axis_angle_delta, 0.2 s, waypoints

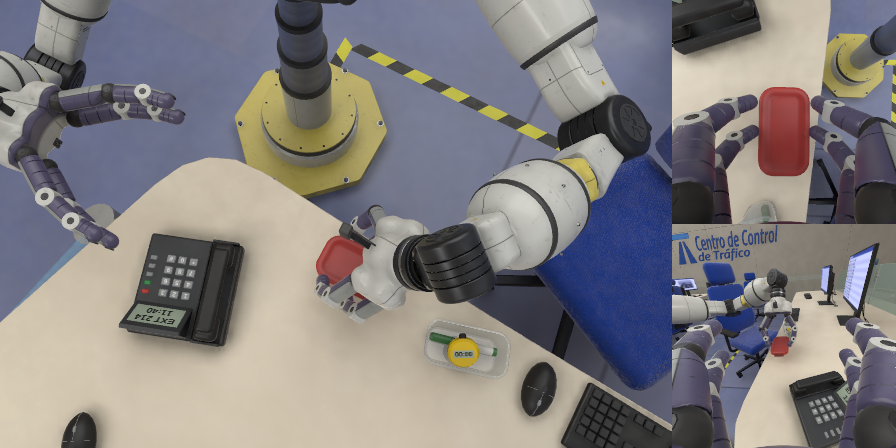R 648 -117 311, 22 97 -7, 97 -23 -5, 202, tips 29 -117 235, 29 116 235, -29 116 235, -29 -116 235. L 693 246 91, -13 -42 -90, -95 31 -1, 87, tips 29 56 235, 29 -57 235, -29 -59 235, -29 60 235. Camera 895 253 1031, -28 -5 -96, -17 99 0

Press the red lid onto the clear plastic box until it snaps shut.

right position: 0.0 0.0 0.0
left position: 1.0 2.0 4.4; rotation: 0.24 -0.33 0.91 2.7; gripper: 8.8; thumb: 0.0 0.0 0.0; index: 0.0 0.0 0.0; middle: 0.0 0.9 -0.1; ring: 0.0 -1.0 -0.1
